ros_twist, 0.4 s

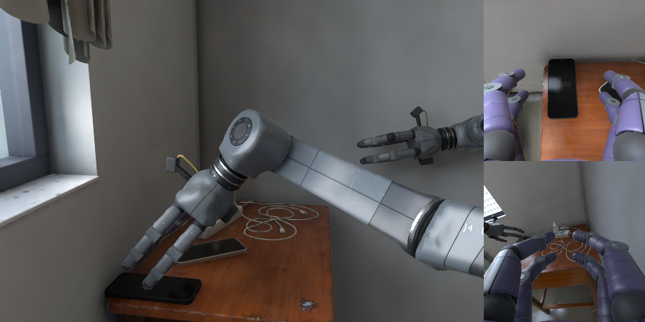R 564 -48 925, 62 76 -18, 71 -65 -27, 29, tips 22 -25 176, 22 24 176, -22 24 176, -22 -24 176. L 518 545 821, 46 44 -77, 67 -74 -2, 139, tips 22 79 176, 22 -79 176, -22 -80 176, -22 79 176. Camera -128 812 1132, 81 -55 -21, -56 -83 0

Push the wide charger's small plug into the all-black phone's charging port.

right_twist: {linear: {x: 0.000, y: 0.000, z: 0.000}, angular: {x: 0.00, y: 0.00, z: 0.00}}
right_gripper: {position: 0.030}
right_thumb: {thumb_x: 0.000, thumb_y: 0.000, thumb_z: 0.000}
right_index: {index_x: 0.000, index_y: 0.000, index_z: 0.000}
right_middle: {middle_x: 0.000, middle_y: 0.000, middle_z: 0.000}
right_ring: {ring_x: 0.000, ring_y: 0.000, ring_z: 0.000}
left_twist: {linear: {x: 0.049, y: -0.126, z: 0.033}, angular: {x: -0.12, y: 0.31, z: -1.06}}
left_gripper: {position: 0.112}
left_thumb: {thumb_x: 0.000, thumb_y: -0.016, thumb_z: 0.000}
left_index: {index_x: 0.000, index_y: 0.036, index_z: 0.001}
left_middle: {middle_x: 0.000, middle_y: 0.033, middle_z: 0.001}
left_ring: {ring_x: 0.000, ring_y: -0.033, ring_z: 0.001}
